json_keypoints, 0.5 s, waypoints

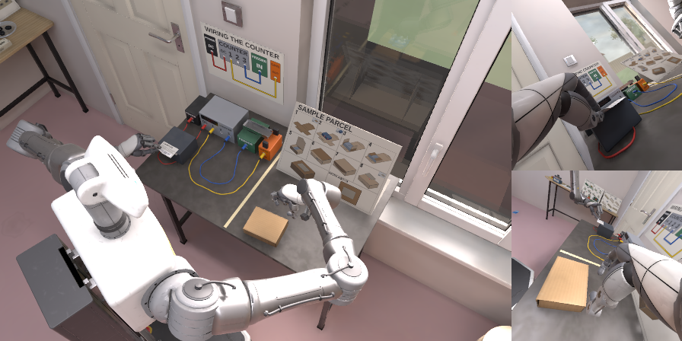R 557 25 109, -19 11 -98, -14 98 14, 24, tips 15 23 123, 17 79 123, 7 47 80, -11 44 71. L 357 584 83, 77 -17 -61, -60 13 -79, 0, tips 18 -45 132, 18 -56 136, 7 -47 77, -11 -43 69. Base. Camera 51 -558 1463, 33 47 -82, 79 -62 -4
{"right": {"points": [579.8, 11.6, 226.0, 560.1, 3.7, 105.9, 553.8, 46.5, 112.0], "thumb": [15.1, 23.0, 122.5], "index": [16.8, 78.5, 123.5], "middle": [6.8, 47.2, 80.4], "ring": [-10.8, 43.6, 71.0]}, "left": {"points": [264.4, 603.9, 156.6, 351.0, 585.0, 75.1, 363.0, 582.5, 90.9], "thumb": [17.8, -45.0, 132.3], "index": [17.8, -56.2, 135.6], "middle": [6.8, -47.2, 76.8], "ring": [-10.7, -43.4, 68.6]}, "base": [0.0, 0.0, 0.000]}

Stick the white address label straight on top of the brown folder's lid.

{"right": {"points": [579.8, 12.0, 226.0, 560.1, 3.8, 105.9, 553.8, 46.9, 112.1], "thumb": [15.3, 22.7, 121.8], "index": [16.3, 78.5, 123.4], "middle": [6.8, 47.2, 80.8], "ring": [-10.7, 43.7, 71.0]}, "left": {"points": [266.8, 601.7, 165.1, 352.8, 582.8, 82.8, 365.1, 580.2, 98.8], "thumb": [21.0, -77.0, 115.1], "index": [26.8, -15.0, 109.7], "middle": [6.8, -47.3, 71.0], "ring": [-10.7, -44.5, 63.5]}, "base": [0.2, 0.0, 0.000]}
